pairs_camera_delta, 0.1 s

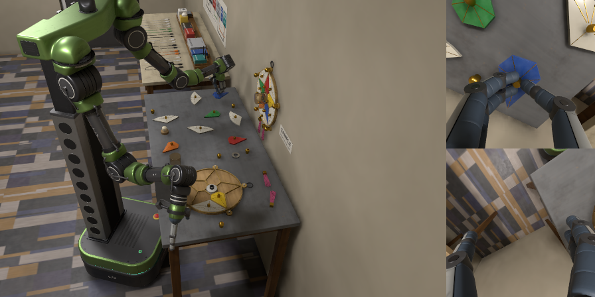R -167 309 1390, -4 77 64, 23 -62 75, 126, tips 0 -75 146, 12 74 147, -12 74 147. L -30 -365 2336, -4 76 64, -66 -50 56, 1, tips 0 8 145, 12 -11 146, -12 -11 146. Base. Camera 2110, 4 -77 -64

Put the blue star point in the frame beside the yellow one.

R: position x=+0 y=+1 z=+0 rotation rx=+0.1 ry=+0.0 rz=+0.0 thumb thumb_x=+0 thumb_y=+0 thumb_z=+0 index index_x=+0 index_y=+0 index_z=+0 middle middle_x=+0 middle_y=+0 middle_z=+0 | L: position x=-5 y=+29 z=-52 rotation rx=-0.5 ry=+8.8 rz=+7.4 grip=-1 thumb thumb_x=+0 thumb_y=-12 thumb_z=-6 index index_x=+0 index_y=+9 index_z=-4 middle middle_x=+0 middle_y=+10 middle_z=-4 | base forward=+0 left=+0 turn_left=+0.0
